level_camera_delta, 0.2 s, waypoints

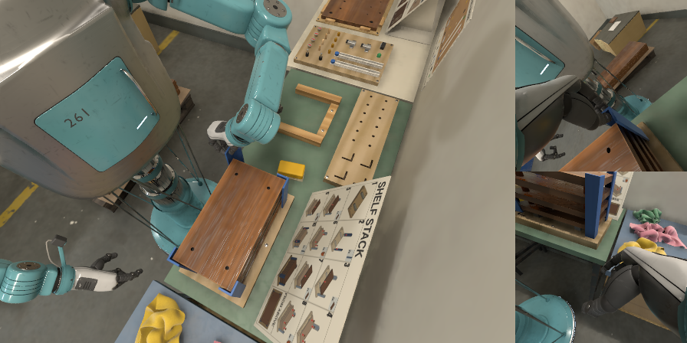R -422 753 98, 11 87 49, 87 15 -48, 49, tips 15 4 124, 15 92 126, 6 43 72. L -117 593 368, -3 100 -1, 88 2 -47, 1, tips 15 -38 124, 21 -54 126, 4 -53 125. Base. Camera 808, -6 89 45, 100 6 0

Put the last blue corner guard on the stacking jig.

R500500500500500500499t500500500i500500500m500500500 L500502496503501500499t500491497i500505498m500503499
